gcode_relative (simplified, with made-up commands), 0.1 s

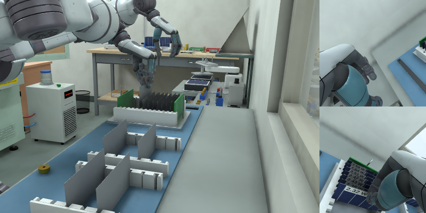R 745 98 141, 11 -13 -99, 92 -37 15, 0, tips 22 50 153, 25 66 155, 9 56 79. L 799 390 225, -1 0 -100, -97 26 1, 41, tips 22 -27 153, 30 -89 155, 6 -88 155. Base. Camera 885 -949 351, -8 96 -27, 100 9 2

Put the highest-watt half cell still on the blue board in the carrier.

T1 G91 G1 X-1.2 Y-1.9 Z-6.6 A1.0 B-0.6 C0.1 S0.5
T2 G91 G1 X0.0 Y0.0 Z0.0 A0.0 B0.0 C0.0 S41.1
